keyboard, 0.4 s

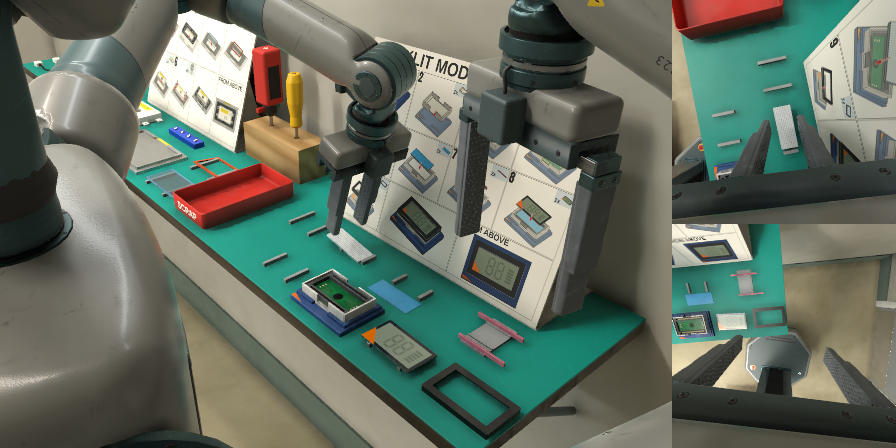R 157 321 486, 0 100 0, 43 0 -90, 128. L 11 497 862, -17 96 24, 82 0 58, 42. Camera 550, -1 50 86, 100 1 0

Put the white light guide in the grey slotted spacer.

L> d4 f6 s3 i4 q2 j3
